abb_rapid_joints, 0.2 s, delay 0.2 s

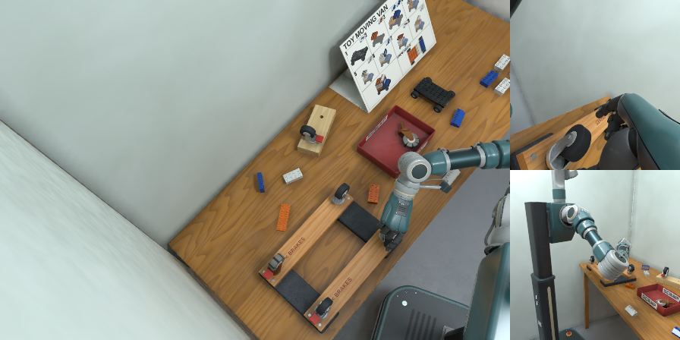R joints -22 56 3 129 96 -68 -81, 298 -158 140, 20 23 -95, -19 96 20, 54, tips 15 1 124, 16 96 125, 6 43 71, -10 40 61, -21 39 56. Torso joints 759. Base. Camera 358 271 1413, 28 -34 -90, -91 -38 -14
MoveAbsJ [-21.9,56.4,3.0,129.4,95.9,-67.6,-81.4], vmax, fine, tool0;
g_MoveTo 53.7;
Set_thumb [14.8,1.1,124.1];
Set_index [15.8,96.2,125.2];
Set_middle [6.1,43.3,70.5];
Set_ring [-9.7,40.4,61.2];
Set_little [-21.2,39.1,55.7];
Set_torso [758.9];
Set_base [0.0,0.0,0.0];

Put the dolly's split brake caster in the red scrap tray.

MoveAbsJ [2.7,51.7,-12.2,125.2,90.2,-74.6,-61.1], vmax, fine, tool0;
g_MoveTo 53.2;
Set_thumb [14.7,0.4,124.2];
Set_index [15.3,93.5,125.1];
Set_middle [6.1,43.6,73.7];
Set_ring [-9.7,40.3,63.6];
Set_little [-21.3,39.1,58.6];
Set_base [0.0,-0.1,0.0];
